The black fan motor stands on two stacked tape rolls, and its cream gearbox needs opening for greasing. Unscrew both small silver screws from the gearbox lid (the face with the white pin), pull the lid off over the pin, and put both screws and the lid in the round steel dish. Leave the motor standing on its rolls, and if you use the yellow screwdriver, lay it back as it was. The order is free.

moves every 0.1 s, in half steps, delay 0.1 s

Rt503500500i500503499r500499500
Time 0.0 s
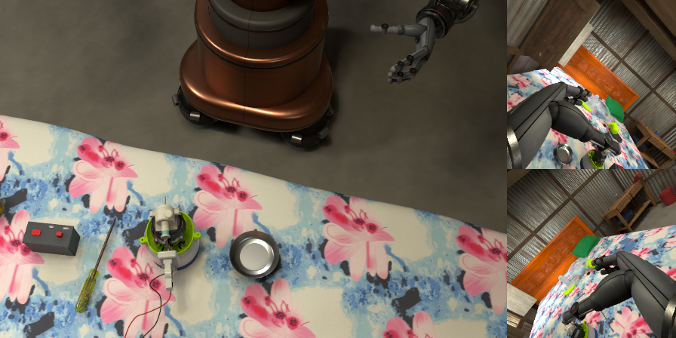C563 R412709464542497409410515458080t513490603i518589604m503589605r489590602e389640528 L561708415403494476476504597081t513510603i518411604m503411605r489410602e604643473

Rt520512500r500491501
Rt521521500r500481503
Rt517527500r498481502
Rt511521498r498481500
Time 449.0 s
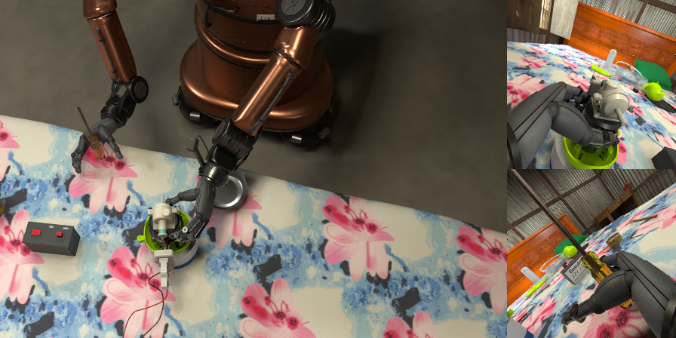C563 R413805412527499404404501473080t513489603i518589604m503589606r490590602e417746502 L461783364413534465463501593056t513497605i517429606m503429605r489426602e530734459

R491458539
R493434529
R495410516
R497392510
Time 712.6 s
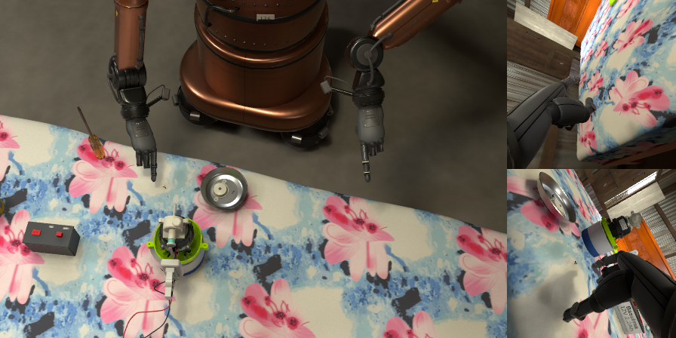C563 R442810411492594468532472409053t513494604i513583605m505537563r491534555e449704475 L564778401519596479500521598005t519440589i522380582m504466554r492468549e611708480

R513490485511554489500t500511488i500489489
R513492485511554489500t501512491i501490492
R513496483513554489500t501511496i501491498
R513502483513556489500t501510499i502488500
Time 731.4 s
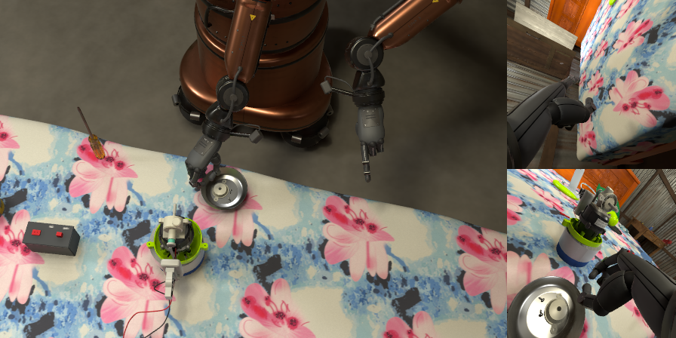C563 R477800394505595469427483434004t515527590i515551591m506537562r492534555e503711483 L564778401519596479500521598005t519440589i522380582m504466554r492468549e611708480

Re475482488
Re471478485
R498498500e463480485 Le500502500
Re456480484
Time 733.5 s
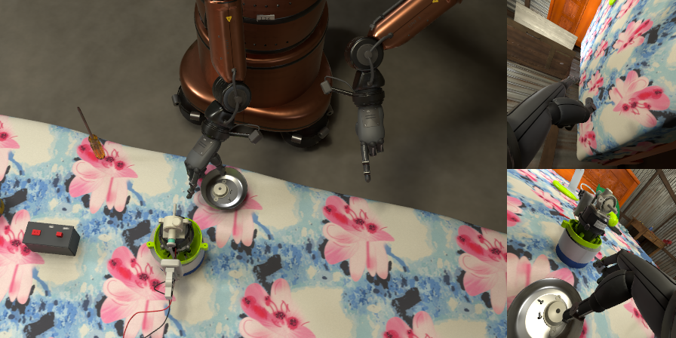C563 R477800394506595470427483434060t513490603i513589604m506537562r492534555e484703475 L564778401519596479500521598005t519440589i522380582m504466554r492468549e611708480

R489470517516506476500t500516501i500488501
R485448529526510459500i500489501
R481440538526512450500t500511500i500489500
R476440540519512446500t500512500i500488500
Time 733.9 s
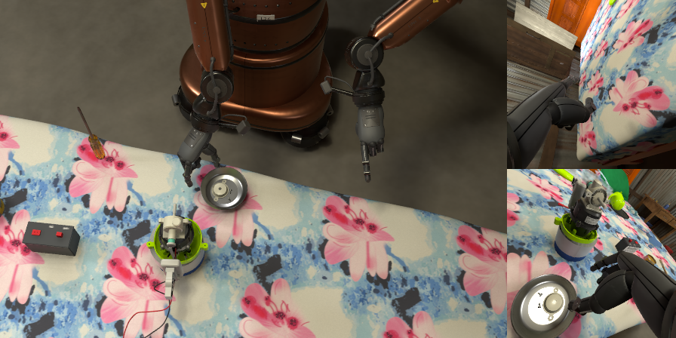C563 R475792398525595482422508438039t513505605i513577605m506537562r492534555e475693475 L564778401519596479500521598005t519440589i522380582m504466554r492468549e611708480

R472442545509512447500t500513500i500488500
R468446543500514450500i500489500
R471462539493514463500t500504499i500494499
R477478534492512473500t500498500i500499500
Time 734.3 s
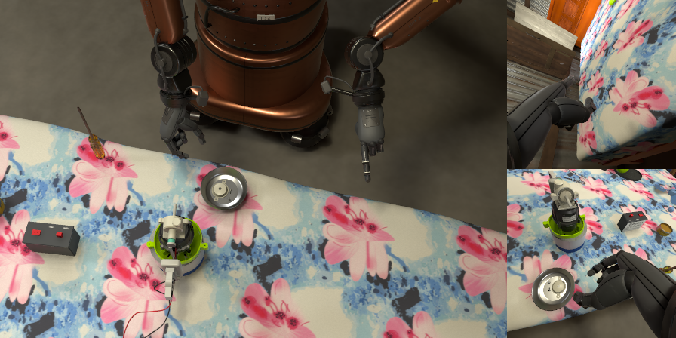C563 R470780407556580481425540446020t513518605i513563605m506537562r492534555e452678480 L564778401519596479500521598005t519440589i522380582m504466554r492468549e611708480

R479478530492512477500t500505499i501492499
R471474531486516477500t502522494i503477493m500500498r500500498
R455470540478522478500t500502500i500497500m499500501r500500501
R442466545470530483500i499506501r500500501
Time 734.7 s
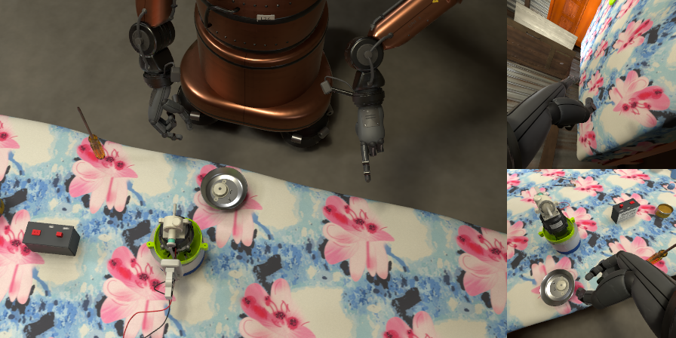C563 R464774414567566467428548450001t514528602i514548602m506537561r492534554e464669482 L564778400519596479500521598005t519440589i522380582m504466554r492468549e611708480

R432468546465536491500m500500501
R428472549466540499500i499506501e540504498
R426476549468544507500e544512496
R424480547473546514500e544520494
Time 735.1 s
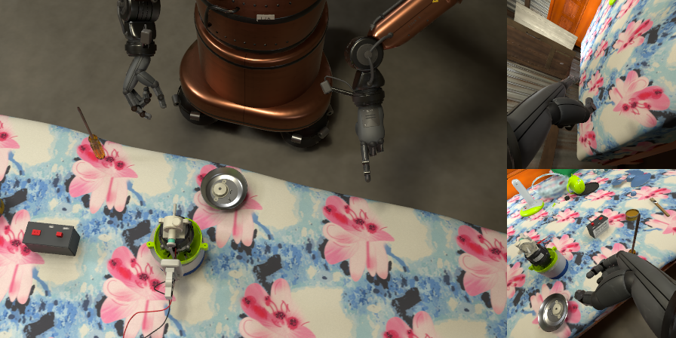C563 R448767423556551434417540461016t513520604i513559605m505537562r492534556e472667484 L564778401519596479500521598005t519440589i522380582m504466554r492468549e611708480

R422484543480544522500e550524494
R423484537486544525500e552530493
R426488527492546527500e554536495
R429490518496544526500e558542497
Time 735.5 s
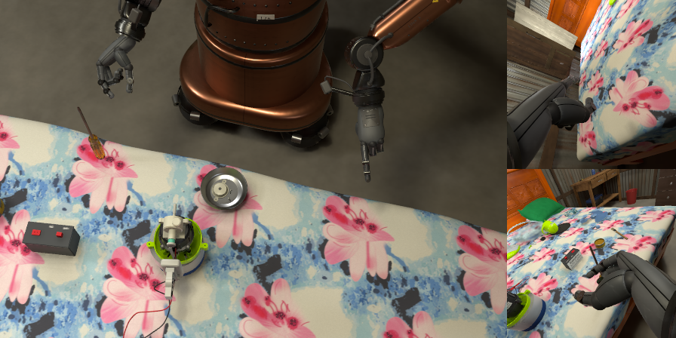C563 R429762431521547414403520487016t513519604i513560605m506537562r492534556e482672483 L564778401519596479500521598005t519440589i522380582m504466554r492468549e611708480

R436494508500538524500
R444498499500534522500
R461506489501524514500
R476510482501512508500
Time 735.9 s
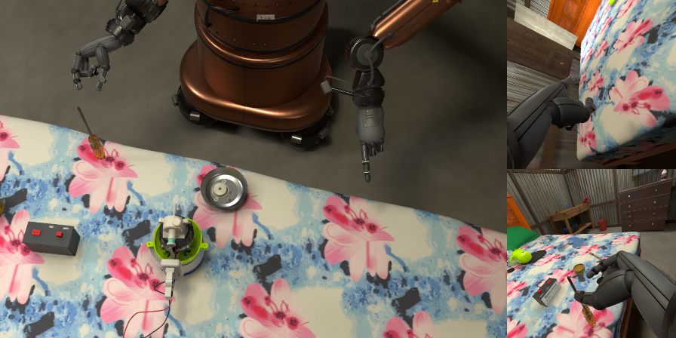C563 R415761432489546412401502514016t513519604i513560605m506537562r492534556e492682482 L564778401519596479500521598005t519440589i522380582m504466554r492468549e611708480

R484514477500506504500
R490514477
R495508486
hold
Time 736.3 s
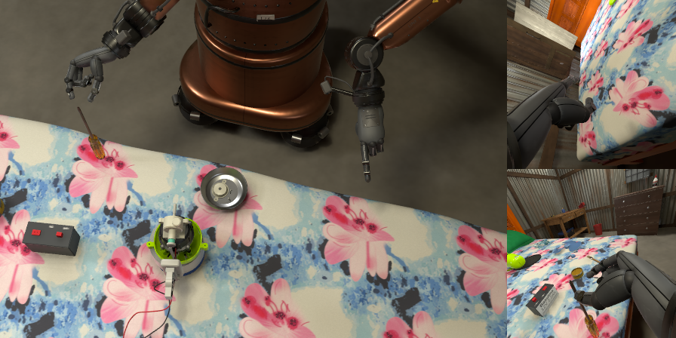C563 R411763428484546413402500518016t513519604i513560605m506537562r492534556e493688480 L564778400519596479500521598005t519440589i522380582m504466554r492468549e611708480

hold
hold
R501506490
R502512478
R500512476
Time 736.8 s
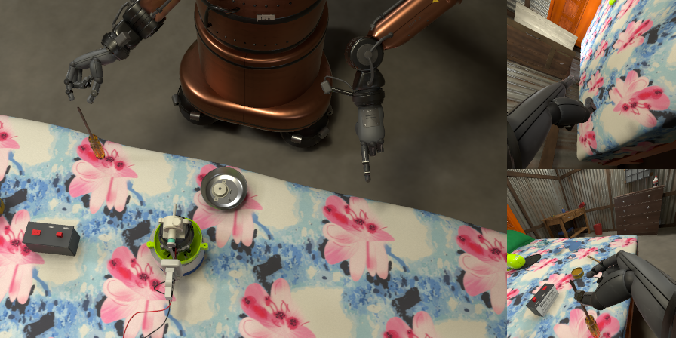C563 R411764427484546413402500518016t513519604i513560605m506537562r492534556e493689480 L564778401519596479500521598005t519440589i522380582m504466554r492468549e611708480

R498506480
R497502486
R497500490
R497500494
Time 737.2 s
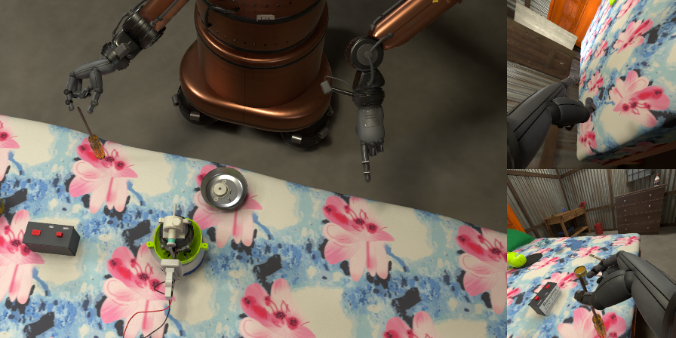C563 R411766422484546413402500518016t513519604i513560605m506537562r492534556e492692479 L564778401519596479500521598005t519440589i522380582m504466554r492468549e611708480

hold
hold
hold
Rt500505500i500496500
hold
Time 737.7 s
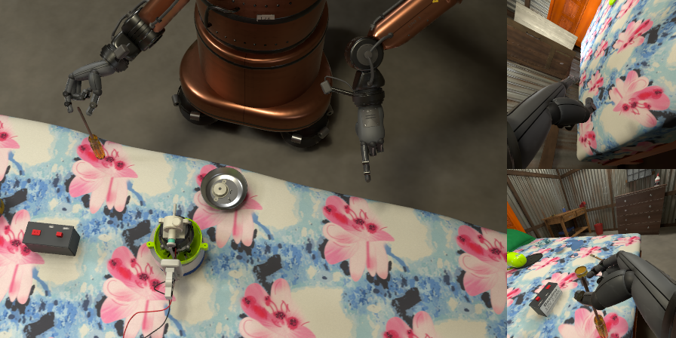C563 R411766421484546413402500518016t513519604i513560605m506537562r492534556e492692479 L564778401519596479500521598005t519440589i522380582m504466554r492468549e611708480

Rt500505500i500495500
Rt500504500i500495500
Rt500503500
Rt500504500i501495500
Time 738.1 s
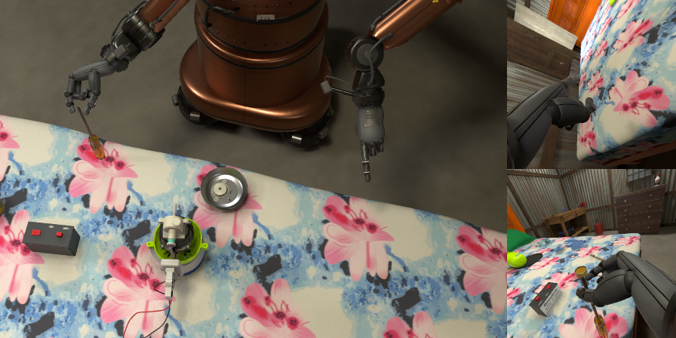C563 R411766421484546413402500518007t513525604i513554605m506537562r492534556e492692479 L564778401519596479500521598005t519440589i522380582m504466554r492468549e611708480

Rt500504500i501495500
Rt500504500i501495500
Rt499504500i500495500
Rt499504500i500495500
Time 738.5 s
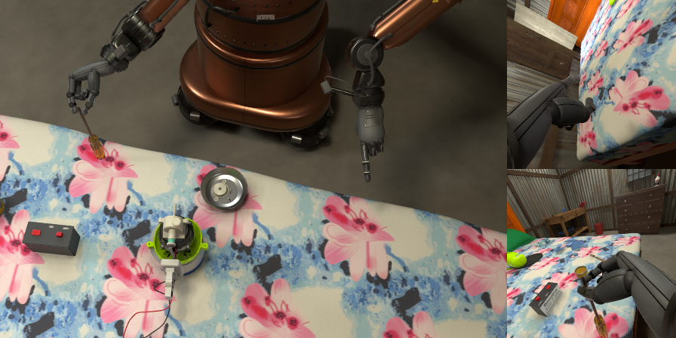C563 R411766421484546413402500518001t513530604i514548605m506537562r492534556e492692479 L564778401519596479500521598005t519440589i522380582m504466554r492468549e611708480

Rt499504500i500495500
Rt500502499i500497499
Rt501507497i501493496m500500499r500500498
Rt501512495i502488494m500500497
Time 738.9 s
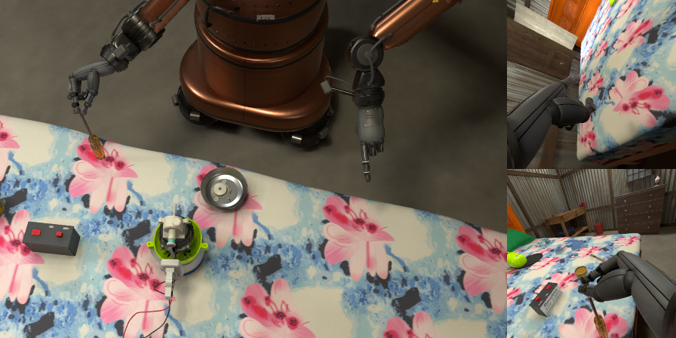C563 R411766421484546413402500518000t512530605i514546606m506537562r492534556e492692479 L564778401519596479500521598005t519440589i522380582m504466554r492468549e611708480

Rt501513495i502489494r500500497
R498498500t501513495i502488495m500500497
Rt502510497i502490497m500500497r500500498
Rt501506498i501494498r500500498
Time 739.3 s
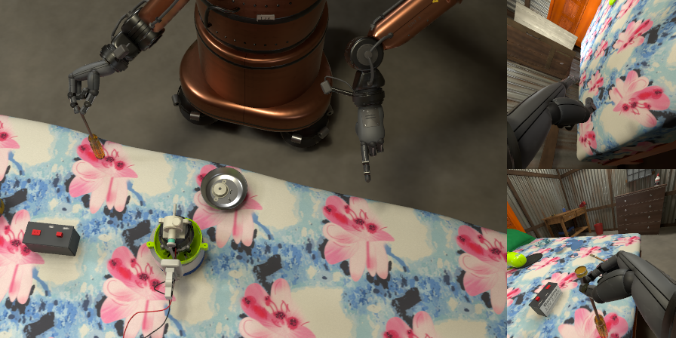C563 R411766421484547413402500518000t512533604i514545605m506537559r492534553e492692479 L564778401519596479500521598005t519440589i522380582m504466554r492468549e611708480

Rt501504499i501494498m500500497r500500498
Rr500500498
Ri501494498r500501498
hold
